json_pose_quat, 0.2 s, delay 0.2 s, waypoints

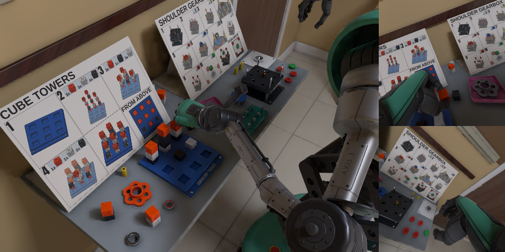R 431 -172 1034, 9 2 -100, 97 22 10, 40, tips 15 19 124, 21 74 125, 4 74 125, -12 75 122, -27 77 109. L 395 346 881, 35 -24 -91, -90 -34 -26, 11, tips 15 -28 124, 15 -63 125, 7 -45 63, -10 -42 56, -22 -42 51. Camera -134 738 1519, 57 -41 -71, -58 -82 1
{"right": {"position": [0.431, -0.172, 1.034], "rotation": [0.031, 0.622, 0.782, 0.036], "gripper": 0.040, "thumb": [0.015, 0.019, 0.124], "index": [0.021, 0.074, 0.125], "middle": [0.004, 0.074, 0.125], "ring": [-0.012, 0.075, 0.122], "little": [-0.027, 0.077, 0.109]}, "left": {"position": [0.395, 0.346, 0.881], "rotation": [0.007, -0.790, 0.574, -0.215], "gripper": 0.011, "thumb": [0.015, -0.028, 0.124], "index": [0.015, -0.063, 0.125], "middle": [0.007, -0.045, 0.063], "ring": [-0.010, -0.042, 0.056], "little": [-0.022, -0.042, 0.051]}}

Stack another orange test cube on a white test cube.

{"right": {"position": [0.431, -0.171, 1.034], "rotation": [0.032, 0.622, 0.781, 0.036], "index": [0.021, 0.075, 0.125]}, "left": {"position": [0.360, 0.369, 0.860], "rotation": [0.004, -0.783, 0.584, -0.214], "gripper": 0.000, "thumb": [0.016, -0.042, 0.121], "index": [0.017, -0.049, 0.121], "middle": [0.007, -0.045, 0.062], "ring": [-0.010, -0.043, 0.056]}}
